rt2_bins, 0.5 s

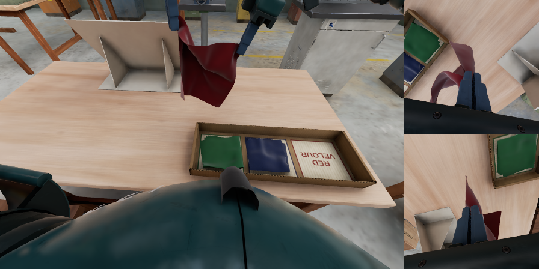R 547 -16 261, -3 30 -95, -100 -8 0, 2. L 526 158 315, 0 0 -100, 82 57 0, 2. Base. Head 10 52. Camera 103 13 441, 61 11 -79, 17 -98 0

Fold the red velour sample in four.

0 130 115 141 97 125 128 248 130 130 119 128 128 75 248 128 128 128 128 128
